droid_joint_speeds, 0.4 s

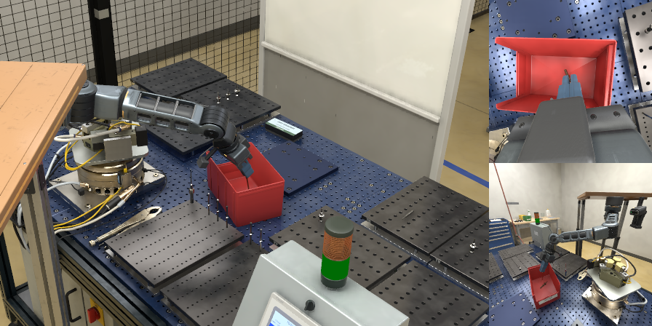R joints 19 85 98 75 116 61 128, 758 -606 133, 32 -38 -87, -77 -64 0, 3. Torso joints 408. Camera -909 -669 1225, 84 4 -54, 5 -100 1

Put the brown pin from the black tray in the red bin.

[0.03, -0.12, 0.03, -0.08, 0.09, -0.06, 0.01, 0.77, -0.002]
